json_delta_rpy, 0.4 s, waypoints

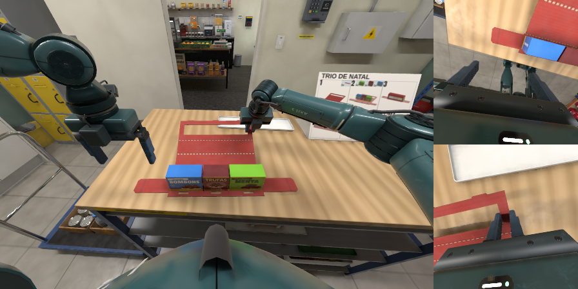R 622 -143 87, 41 0 -91, 0 -100 0, 18. L 355 218 191, 0 0 -100, 0 -100 0, 110. Base. Head 0 41. Camera 114 0 447, 75 0 -66, 0 -100 0

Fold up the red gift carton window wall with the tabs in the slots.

{"right": {"position": {"x": -12.7, "y": 0.3, "z": 22.7}, "rotation": {"roll": 0.0, "pitch": -7.8, "yaw": 0.2}, "grip": 0.00}, "left": {"position": {"x": -0.2, "y": 0.1, "z": 0.0}}, "base": {"forward": 0.0, "left": -0.1, "turn_left": 0.0}}
